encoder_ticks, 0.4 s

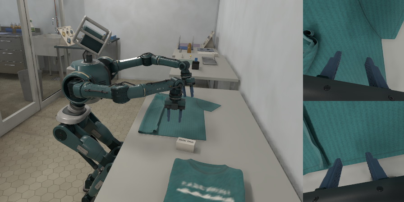R joints 98 27 -94 64 96 -93 -54, 584 -187 883, 1 0 -100, 100 1 1, 50. L joints 104 26 -107 54 108 -74 -95, 653 202 891, 22 -13 -97, 82 -50 26, 50. Torso joints 256. Base. Camera 643 -1396 1468, -14 92 -37, 99 17 3
3165,2354,981,2775,3145,992,1439,50,3227,2339,828,2660,3276,1211,962,50,256,0,0,2048

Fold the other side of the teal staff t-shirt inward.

3166,2354,981,2776,3145,992,1440,50,3227,2339,828,2661,3275,1211,962,50,256,96,16,2022
